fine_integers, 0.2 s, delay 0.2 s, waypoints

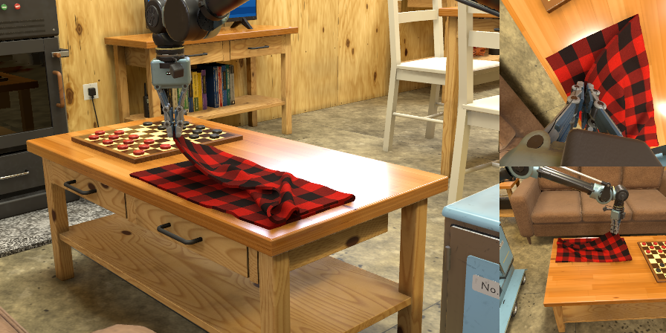R 254 -985 573, 0 0 -100, -79 62 0, 4. Camera 1083 277 903, -62 -74 -27, -76 65 -3
25365,-98521,57297,-13701,28238,19,407

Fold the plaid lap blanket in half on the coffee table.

29004,-103478,54904,-12113,29061,-639,581
